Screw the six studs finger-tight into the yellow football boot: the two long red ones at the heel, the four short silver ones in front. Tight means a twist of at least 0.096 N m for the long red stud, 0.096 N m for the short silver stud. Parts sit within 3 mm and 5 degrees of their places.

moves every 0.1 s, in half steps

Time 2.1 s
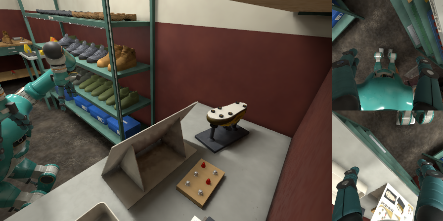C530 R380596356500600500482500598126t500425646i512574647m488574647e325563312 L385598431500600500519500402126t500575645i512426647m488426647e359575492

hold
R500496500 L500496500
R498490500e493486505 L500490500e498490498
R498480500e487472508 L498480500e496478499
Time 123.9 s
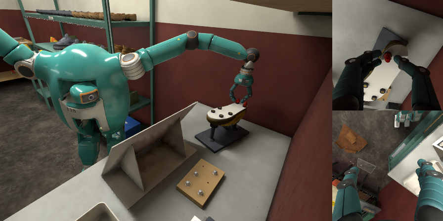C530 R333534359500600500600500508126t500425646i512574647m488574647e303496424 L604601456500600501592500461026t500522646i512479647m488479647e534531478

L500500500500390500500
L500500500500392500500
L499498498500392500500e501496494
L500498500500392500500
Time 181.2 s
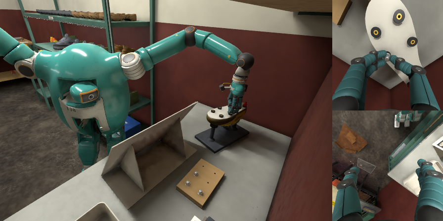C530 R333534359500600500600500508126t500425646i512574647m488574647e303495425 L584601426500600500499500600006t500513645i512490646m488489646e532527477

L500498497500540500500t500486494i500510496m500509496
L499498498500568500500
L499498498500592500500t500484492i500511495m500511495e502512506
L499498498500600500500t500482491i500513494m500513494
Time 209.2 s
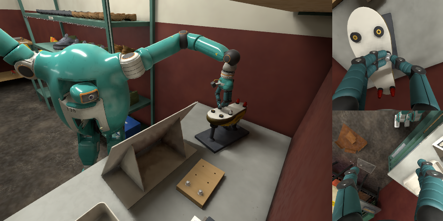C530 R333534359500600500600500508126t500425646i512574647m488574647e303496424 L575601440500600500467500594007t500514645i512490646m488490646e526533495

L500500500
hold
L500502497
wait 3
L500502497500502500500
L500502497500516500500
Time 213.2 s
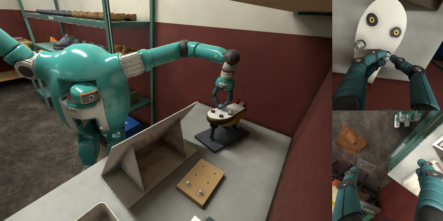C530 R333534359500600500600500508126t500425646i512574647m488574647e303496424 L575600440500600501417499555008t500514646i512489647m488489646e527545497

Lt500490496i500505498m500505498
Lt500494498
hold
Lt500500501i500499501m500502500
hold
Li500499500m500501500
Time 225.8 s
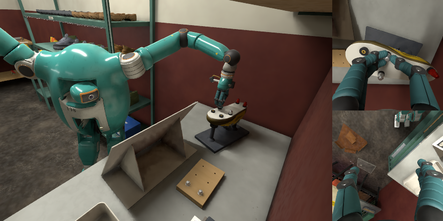C530 R333534359500600500600500508126t500425646i512574647m488574647e303496424 L575601440500600500574500568005t500513645i512493645m488490646e525531494

L497498497500602500500t500481491i500511496m500514494
L497498497500602500500e502516506
L497498497500602500500t500482491i500509496
L496498498500602500500t500483492m500513494e501514504
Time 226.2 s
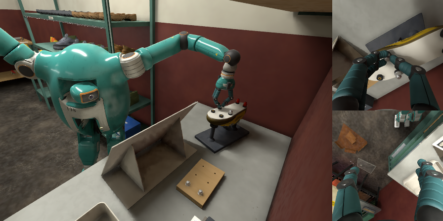C530 R333534359500600500600500508126t500425646i512574647m488574647e303496424 L575601440500600500600500506004t500513645i512494645m488491646e526534495

L497498500500604500500t500484493i500507497m500512495
L499498498500602500500t500485493m500511495e503514503
L496500498500602500500i500506497
L496500498500602500500t500485494e501512504
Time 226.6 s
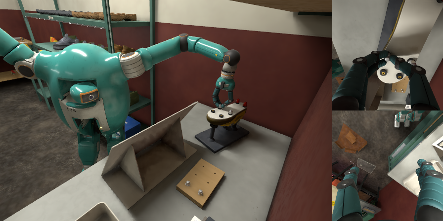C530 R333534359500600500600500508126t500425646i512574647m488574647e303496424 L575601439500600500575500434004t500513645i512493645m488491646e527537496

L497500500500602500500t500486494i500506498m500510496
L497500500500602500500e501514504
L496500501500602500500i500506498
L496500501501602502500t500487495e501512502
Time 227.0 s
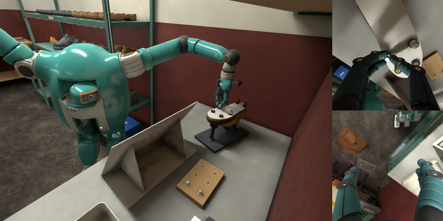C530 R333534359500600500600500508126t500425646i512574647m488574647e303496424 L575601439501600500497500400004t500513645i512493645m488490646e527539497

L496500501501602502500t500488495i500505498m500509496
L497500503500602500500t500489495e501512502
L497500503498602501500t500490495i500504498
L497500503501600502500t500491496m500508497e503510503
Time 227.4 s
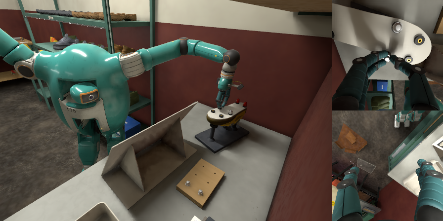C530 R333534359500600500600500508126t500425646i512574647m488574647e303496424 L575601439500600500435500424005t500513645i512493645m488490646e527542497

L498500501501600502500
L498500501500602500500t500490496e501510502
L498500501500604500500i500505498m500509496
L498500501500602500500e500510500
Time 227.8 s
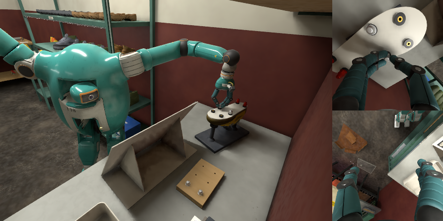C530 R333534359500600500600500508126t500425646i512574647m488574647e303496424 L575601439500600500400500502005t500513645i512492645m488490646e527543497

L500500500500600500500
L500498500500594500500e503510500
L499498498500560500500
hold
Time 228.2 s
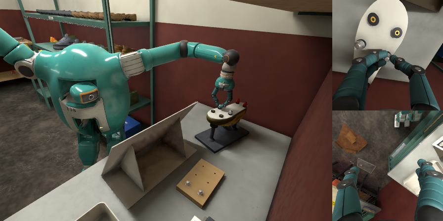C530 R333534359500600500600500508126t500425646i512574647m488574647e303496425 L575601440500600500416500554005t500513645i512492645m488490646e528545498

hold
hold
L500500500498496501500t500492497i500504499m500507497
L500500500498488501500t500497499i500501500m500503499
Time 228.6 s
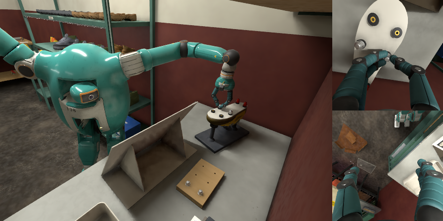C530 R333534359500600500600500508126t500425646i512574647m488574647e303496424 L575601440500600499414500552005t500513645i512492645m488490646e528545498

L499500498500468500500t500501500i500499500m500499500
L499500498501444502500t500502500i500497500m500498500
L500500500500416500500t500503500i500496500m500497500e500496497
L501500502500396500500t500504500i500495500m500496500
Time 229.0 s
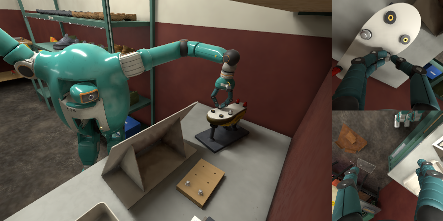C530 R333534359500600500600500508126t500425646i512574647m488574647e303496424 L575601439500600500400500504010t500516645i512491645m488486647e527544497

L500500503500388500500t500509500i500488501m500491500e498494501
L500500503500386500500t500506500i500486501
L500500500500386500500m500495500e499492498
L500500497500384500500i500496501
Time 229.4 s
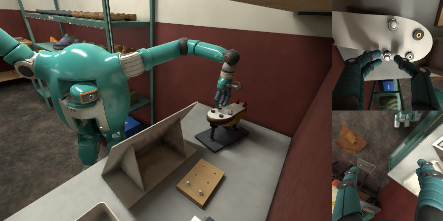C530 R333534359500600500600500508126t500425646i512574647m488574647e303496424 L574601440500600500433500426027t500522645i512477646m488479647e527542497

L500500497500386500500i500500501e500490497
L501500502500386500500i500502500
L501500502500386500500e499490498
L500500500500386500500
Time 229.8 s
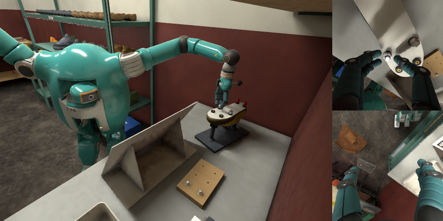C530 R333534359500600500600500508126t500425646i512574647m488574647e303496424 L575601439500600500514500401027t500522645i512479646m488479647e527539497

L499500498500386500500e500490497
L500500500500386500500
L502500499500386500500e499490496
L500500500501386502500
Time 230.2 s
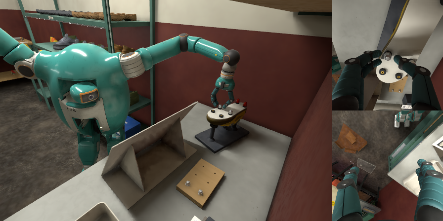C530 R333534359500600500600500508126t500425646i512574647m488574647e303496424 L575601439500600500585500448027t500522645i512479646m488479647e526537496

L500500500500386500500e497488497
L500500500500386500500
L498500501500386500500e497488497
L500500500500384500500
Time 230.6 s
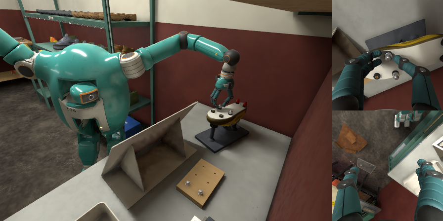C530 R333534359500600500600500508126t500425646i512574647m488574647e303496424 L575601439500600500595500532027t500522645i512479646m488479647e526534495

L500500500500386500500e497486497
L501500502500386500500
L501500502500386500500e498486494
L500500500500390500500
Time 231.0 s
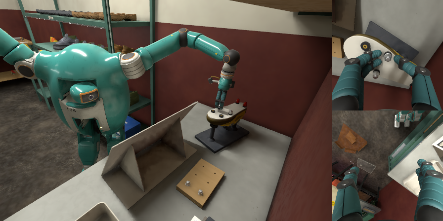C530 R333534359500600500600500508126t500425646i512574647m488574647e303496424 L575601439500600500536500593026t500522645i512479646m488479647e525530494

L502500499500418500500
L500502500500452500500e500496497
L500502500500476500500
hold
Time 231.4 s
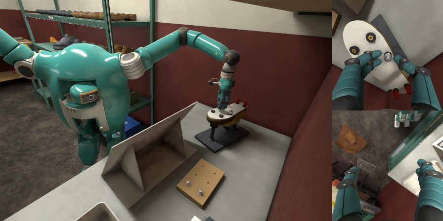C530 R333534359500600500600500508126t500425646i512574647m488574647e303496424 L575601439500600500505500600026t500522645i512479646m488479647e525529493

hold
hold
Lt500492500i500508500m500509500
Lt500498499i500501500m500503499
Lt500490497i500507498m500508497
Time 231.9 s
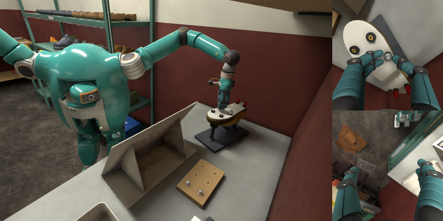C530 R333534359500600500600500508126t500425646i512574647m488574647e303496424 L575601439500600500504500600018t500518645i512482646m488483647e525529493

Lt500495500i500505500m500506500
Lt500497501i500504501m500503501
Lt500504501i500502501m500502501
Lt500501500
Lt500490496i500506497m500507497
